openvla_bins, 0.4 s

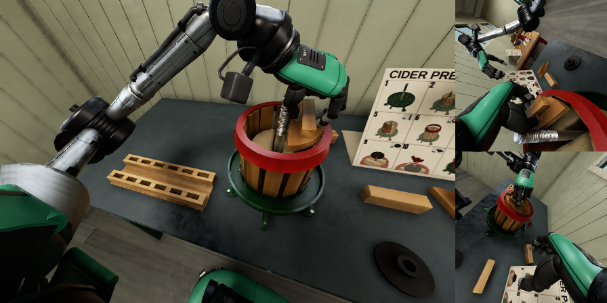R 436 -115 231, 9 67 74, -86 -32 39, 65, tips 15 6 124, 21 87 126, 4 87 126, -13 87 122, -27 89 109. L 159 -66 301, 30 40 86, -92 -10 37, 19, tips 15 -29 124, 24 -62 125, 7 -62 125, -10 -42 56, -22 -41 51. Base. Camera 468, -9 -67 -74

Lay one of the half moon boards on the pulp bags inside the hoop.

128 128 128 128 128 128 172 128 128 128 128 128 128 128 128 128 128 128 128 128 128 128 128 133 133 128 128 128 10 128 128 128 128 128 128 128 128 128 128 128 128 128 128 128 128 128 128
